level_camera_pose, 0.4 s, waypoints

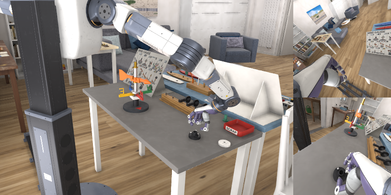R 237 549 1019, -27 94 -20, -59 0 81, 29, tips 16 16 107, 16 78 108, 7 44 74, -10 41 66, -21 39 60. L -520 86 1605, 14 99 -2, -13 0 -99, 0, tips 15 -38 125, 16 -56 126, 6 -44 74, -10 -40 66, -22 -39 59. Base. Camera 598, 0 36 93, 100 0 0
R559637505473594480441500581029t500500500i500500500m500500500r500500500l500500500 L370521651514599498487500401000t500500500i500500500m500500500r500500500l500500500 B500500500

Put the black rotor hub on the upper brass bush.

R559646505472594479441500580030t499499501m500499499r500499498 Lt499500500r500500499
